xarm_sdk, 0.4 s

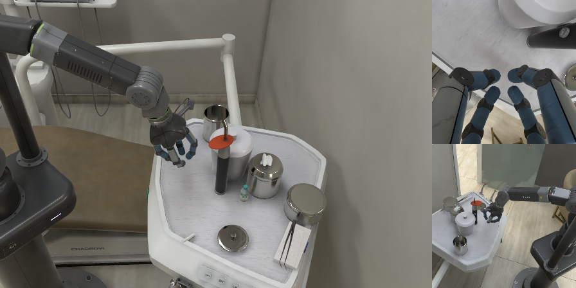R 344 397 117, 19 26 -95, 70 -71 -6, 20, tips 0 -18 146, 18 0 147, 0 18 147, -18 0 146. Camera 887 -150 909, -44 57 -69, 75 66 5
arm.set_servo_cartesian([344.1, 396.7, 117.2, -176.4, -18.6, 43.6])
arm.set_gripper_position(113)
arm.move_thumb(0.0, -17.8, 146.5)
arm.move_index(17.9, 0.1, 146.6)
arm.move_middle(0.4, 18.1, 146.6)
arm.move_ring(-18.3, -0.2, 146.2)

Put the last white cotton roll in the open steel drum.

arm.set_servo_cartesian([434.2, 294.6, 88.3, -181.7, -17.4, 44.4])
arm.set_gripper_position(115)
arm.move_thumb(0.0, -17.7, 146.5)
arm.move_index(18.0, 0.0, 146.5)
arm.move_middle(0.0, 18.4, 146.8)
arm.move_ring(-18.0, -0.2, 146.4)
